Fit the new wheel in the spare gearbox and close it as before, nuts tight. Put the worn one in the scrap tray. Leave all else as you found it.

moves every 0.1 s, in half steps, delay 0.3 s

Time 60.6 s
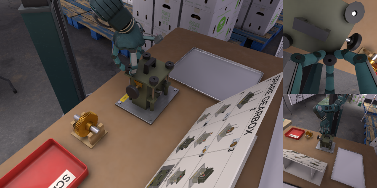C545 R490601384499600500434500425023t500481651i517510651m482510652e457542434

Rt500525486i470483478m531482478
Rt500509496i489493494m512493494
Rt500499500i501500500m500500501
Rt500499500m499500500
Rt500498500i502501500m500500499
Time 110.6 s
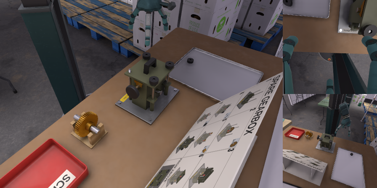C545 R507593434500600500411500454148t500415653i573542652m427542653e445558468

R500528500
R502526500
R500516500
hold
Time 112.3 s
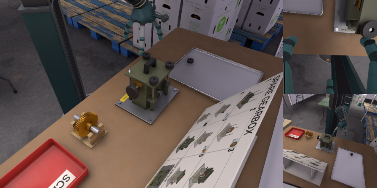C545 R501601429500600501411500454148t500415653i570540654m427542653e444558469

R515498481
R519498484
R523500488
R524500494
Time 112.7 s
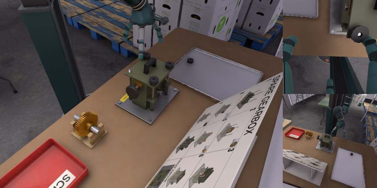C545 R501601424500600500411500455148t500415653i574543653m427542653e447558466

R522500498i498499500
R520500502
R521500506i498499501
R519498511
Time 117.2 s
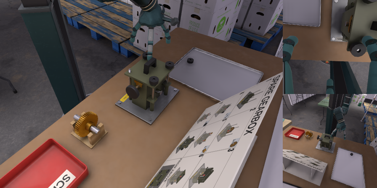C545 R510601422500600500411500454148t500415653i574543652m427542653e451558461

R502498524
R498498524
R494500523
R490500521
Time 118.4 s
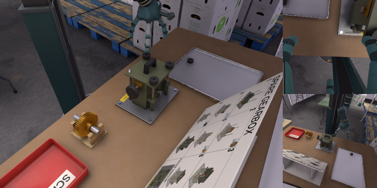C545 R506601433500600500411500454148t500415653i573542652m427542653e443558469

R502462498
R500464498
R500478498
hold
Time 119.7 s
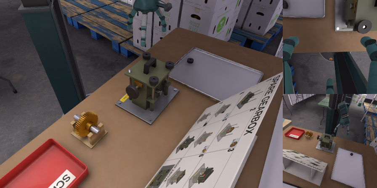C545 R504592430500600500406500466140t500422653i568539653m432539653e445558468

R500500472498530500500t500505500i490494500m509495500
R502498472498530500500t500506500i490494500m509495500
R502498472500532500500t500507500i490494500m509495500
R502500472500530498500t500508500i490494500m510494500
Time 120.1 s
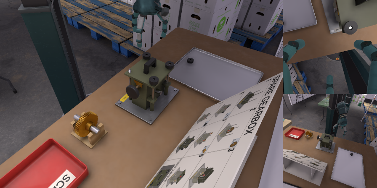C545 R504592424500600501401500490115t500432653i555532653m444533653e446558467

R502500472498530500500t500508500i490494500m510494500
R502500474498532500500t500508500i490494500m510494500
R502500474500530500500t500509500i490494500m510494500
R502500472500530500500t500508500i489494500m511494500
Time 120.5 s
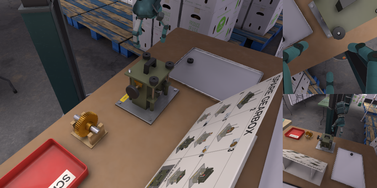C545 R505592418500600501401500513092t500441653i543525653m455526653e447558466

R502500472498532500500t500510500i489494500m511494500
R502500472498532500500t500512500i494497500m511494500
R500500472500530500500t500512500i495497500m505497500
R500502474500528500500t500513500i497498500m505497500
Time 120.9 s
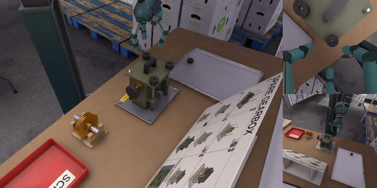C545 R505592411500600500407500537066t500451653i531518653m467519653e448558464

R501510484500518500500t500504499i498499499m503498499
R500520496t500512496i484491493m516490493
R500526502t500503500i499499500m501500500
R500528502t500503501
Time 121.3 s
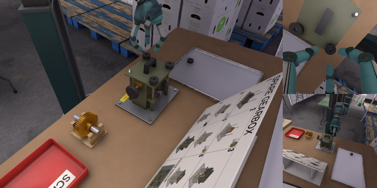C545 R505592406500600501417500556045t500466653i525515653m475515653e450558462

R500526502t500501500i501501501m499501501
R498524500t500501500i503502501m496502501
R500514498t500501500
R500506500i503502501
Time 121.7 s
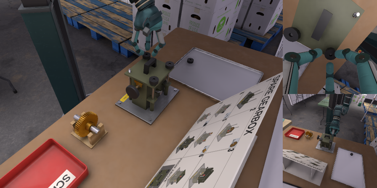C545 R505598406500600501418500557036t500471652i522513652m478513652e449558463

hold
hold
hold
hold
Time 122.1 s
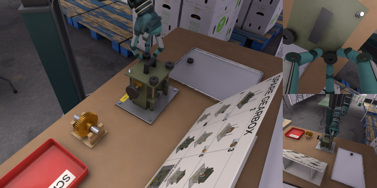C545 R505601406500600500418500557039t500472652i524514652m476514652e448558464

R500502500500504500500
R500504500500506500500
R500504500500504500500
hold
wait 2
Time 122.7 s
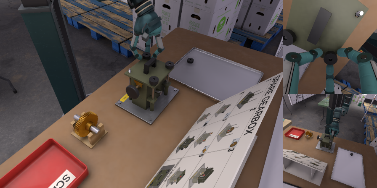C545 R505601405500600500419500559039t500472652i524514652m476514652e448558464

hold
R500500502
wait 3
Rt500505500i496498500m504498500
Rt500510500
Rt500505500i496497500m504497500
Rt500505500i496497500m504497500
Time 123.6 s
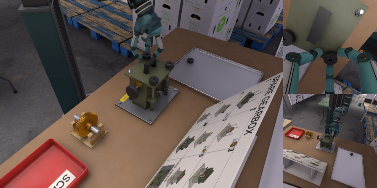C545 R505601406500600500419500559038t500473652i524514652m476514653e448558464

Rt500499500i500500499m504497500
Rt500506497i491495496m508496496
Rt500518491i478487487m521488487
Rt500527485i467481478m530483478
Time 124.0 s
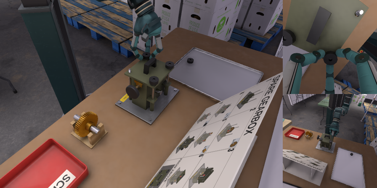C545 R505601406500600500419500559029t500478653i521512653m481511653e448558464

R500498500500482500500t500527484i467481476m531482477
R500498500500446500500
R500498502500422500500t500526485i468481477
R500498502500416500500t500527484i466480475m533481475
R500498502500414500500t500531480i462478469m537479469
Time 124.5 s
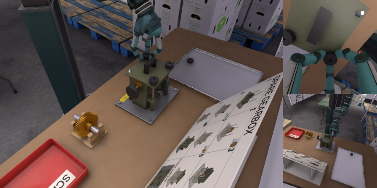C545 R505602406500600500413500550024t500481651i519511651m483510651e449558463

R500498500500414500500t500534477i459476464m540477464
R500498500500416500500t500535476i458475462m541476461
R500498500500416500500
R500498500502434500500i459476463
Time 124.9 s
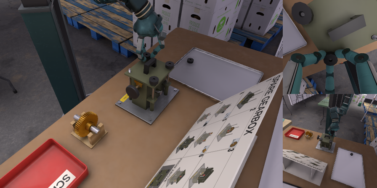C545 R505602406500600500401500487023t500482651i519511651m483510651e453557456

R500498498502468500500t500533477m541476463
Rt500531479i461478467m539477466
Rt500526484i467481475m534480474
Rt500525486i468482478m532481476
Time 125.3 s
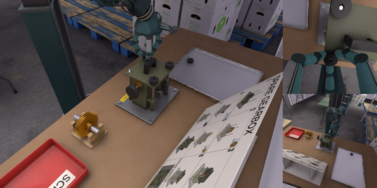C545 R505602406500600500421500438023t500482651i518510651m482510651e457555450

Rt500513494i482490491m518490490
Rt500501500i499500500m501500500
Rt500499500i501500500m499500500
Rt500499500
R500500500t500499499i501500499m500500499
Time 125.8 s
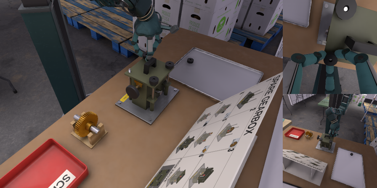C545 R505602406500600500422500438024t500481651i518511652m482511652e457555449

Rt500498499i502501499m499501499
Rt500494500i504503500m497502500
Rt500494501m496502501
Ri505503501
Rt500498501i505503502
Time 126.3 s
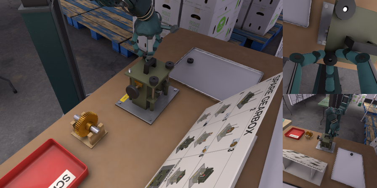C545 R505601406500600500422500438030t500478651i521512651m479512652e457555450

R502500500500508500500
R502500498500522500500t500499500i505503501
R500500498500548500500i504502501
R498500500500578500500i502501500
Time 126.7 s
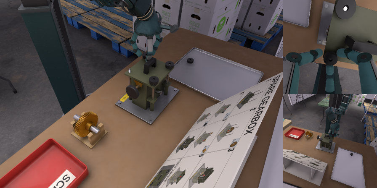C545 R505601406500600500421500439039t500473652i524514652m476514653e457556450

R498500502500596500500i498499500
R500500502498600500500i497498499
R500500502498600500500
R500500502500602500500
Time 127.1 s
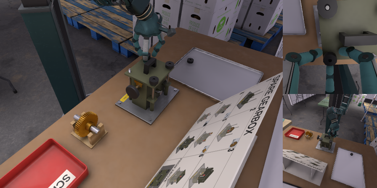C545 R505601405500600501402500480042t500472652i528516653m476514653e452557457

R502500500498578498500
R502500500498538498500
R500500500
hold
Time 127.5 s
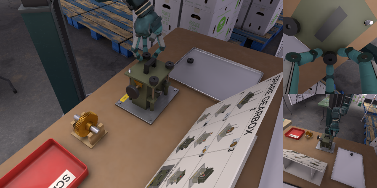C545 R505601406500600501415500552040t500472652i525514652m476514653e448558464

hold
Rt500505500i496498500m505497500
Rt500510500i491495500
Rt500504500
Rt500505500i496498500m505497499
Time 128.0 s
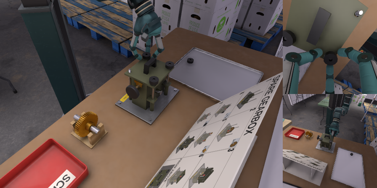C545 R505601405500600500420500560040t500472652i525514652m476514653e448558464

Rt500506497i492495496m509495496
Rt500521489i475486484m526485484
Rt500525486i469482478m530482479
Rt500523487i471483479m528484480
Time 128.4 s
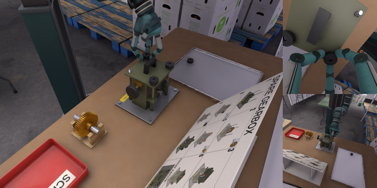C545 R505601405500600500420500560027t500479652i519511653m481511653e448558464

R500498500500480500500i470482479m528484480
R498498500500446500500
R498498500500424500500t500523487i469482478m529483480
R500498500500414500500t500525485i467481475m531482477
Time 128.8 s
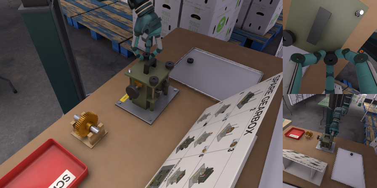C545 R505602406500600500416500554023t500481651i519511652m483510651e448558464

R500498500500414500500t500528482i464479470m535480472
R500498500500414500500t500531480i461477466m538478468
R500498498502414500500t500532478i459476463m539477465
R500498498502414500500t500533478i458476462m540477464
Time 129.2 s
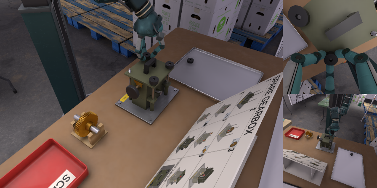C545 R505602406500600500400500496023t500482651i519511652m483510651e451557459

R500498498500434500500
R502498496500468500500
R502498496
hold
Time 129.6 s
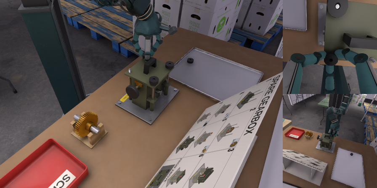C545 R505602406500600500419500441023t500482650i518511652m483510651e456556451

hold
Rt500518491i476486485m523487486
Rt500499500i499500500m501500500
Ri501500500m499500500
Rt500499500i501501500m499500500
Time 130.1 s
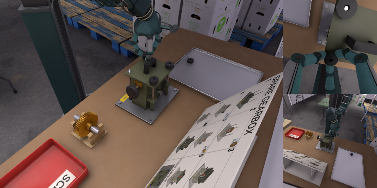C545 R505602406500600500422500438023t500482651i519511652m483510651e457555450

Rt500499499i501501499m500500499
Rt500498499i502501499m499500499
Rt500495500i504502500m496502499
Rt500494501m496503500
Rm496503501
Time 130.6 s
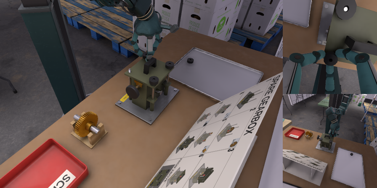C545 R506601406500600500422500438029t500479651i521512652m480512652e457555450

Rt500497501i504502501m498501501
R500500500502508500500i504502502
R500500500502522500500t500499501i504503502
R500500500500548500500
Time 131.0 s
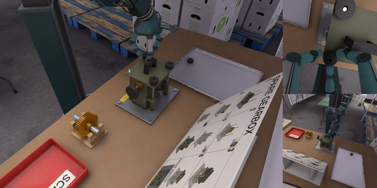C545 R505601406500600500422500438037t500473652i522513651m475514652e457555450

R500500502500578500500i501500500
R500500502500596500500i499499499
R498500502498600500500
R500500502498602500500
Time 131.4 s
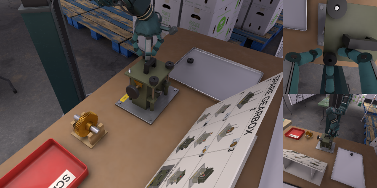C545 R506601405500600500408500462041t500472653i526515653m475514652e454557455

R500500500500602500500
R502500500498578500500
R502500500498538498500
hold
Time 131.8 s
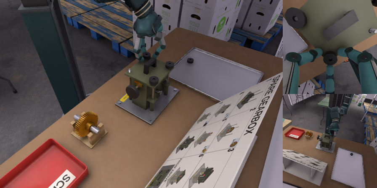C545 R505601406500600501407499537040t500472653i525514652m475514652e449558463

hold
hold
Rt500505500i495497500m505497500
Ri491495500m509495500
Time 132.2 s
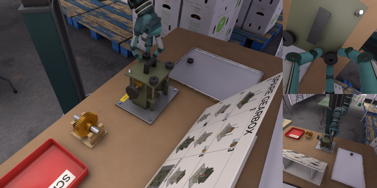C545 R505601405501600500420501560040t500472653i525514652m475514652e448558464

Rt500505500i496498500m504498500
Rt500505500i499500500m505497500
Rt500505500m500500499
Rt500509496i486492494m514492494
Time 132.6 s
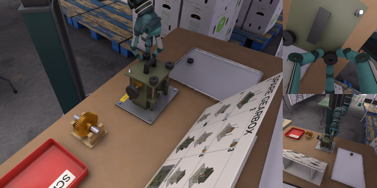C545 R505601406501600500420500560030t500476653i521512653m480511653e448558464

Rt500519489i471483482m527484482
Rt500522487i468482479m531482479
R500498500500480500500t500520489i470483481m529484481
R500498500500446500500t500521488i470482479m529483480
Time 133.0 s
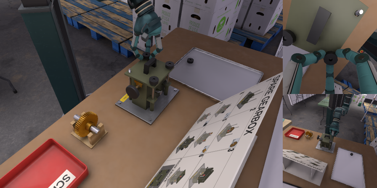C545 R505601406500600500420500560025t500481652i519511652m482510652e448558464

R500498500500422500500i469482479
R500498498500414500500t500523487i467481477m531482478
R500498498500414500500t500526484i464479472m534480473
R500498498500414500500t500529481i461477467m538478468
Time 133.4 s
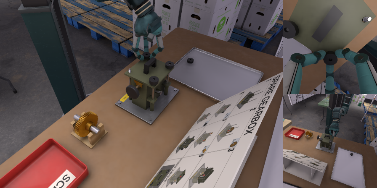C545 R505602406500600500404500528024t500481651i519511652m483510652e449558462

R500498498500414500500t500530480i460477465m539477466
R502498498500414500500i459477465
R502498498502434500500t500530480
R502498498502468500500i458476464m540477465
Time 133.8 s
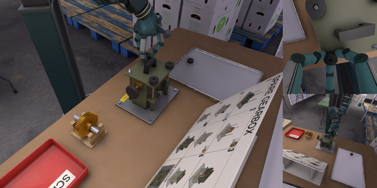C545 R505602406500600500407500464023t500482651i519511652m483510651e454557455

hold
hold
Rt500524486i466480475m533481476
Rt500508496i487492494m512493494
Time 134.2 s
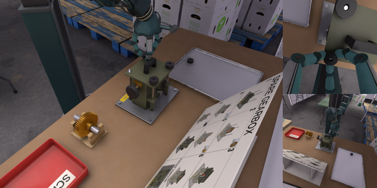C545 R505602406500600500422500437023t500482651i519511652m483510651e457555450

Rt500499500i500500501m500500501
Rt500499500i501500500m499500500
Rt500499500i501501500m499500500
Rt500498500i501501499m499500499
Rt500495500i503502499m497502499
Rt500494500i504502499m496502499
